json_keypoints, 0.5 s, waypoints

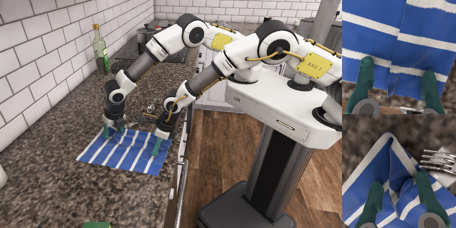R 578 -342 19, 9 -19 -98, -99 -14 -7, 49. L 477 -180 18, 24 -18 -95, -75 -66 -6, 72. Camera 785 332 557, -48 -67 -56, -81 58 0
{"right": {"points": [566.4, -318.5, 136.6, 611.5, -337.1, 21.7, 543.5, -346.7, 17.2]}, "left": {"points": [447.9, -158.2, 132.4, 442.1, -210.2, 15.0, 511.0, -149.6, 20.8]}}

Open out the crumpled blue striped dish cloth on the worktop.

{"right": {"points": [579.5, -317.8, 131.1, 636.3, -334.5, 17.0, 545.4, -347.5, 10.8]}, "left": {"points": [448.1, -159.2, 131.4, 442.4, -210.8, 13.9, 511.3, -150.4, 19.9]}}
